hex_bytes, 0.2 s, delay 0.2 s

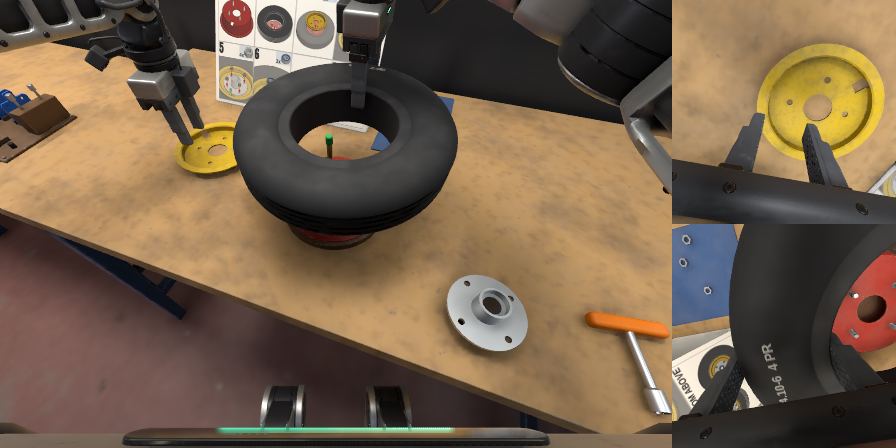R 49 238 461, 2 100 5, -31 5 -95, 79. L -277 325 459, 0 100 0, 14 0 99, 40. Base. Head 0 54. Camera 417, 0 81 59, 100 0 0

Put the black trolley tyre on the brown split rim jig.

7F98088157FC81680F5E9800800800800800800A2E800800800800800
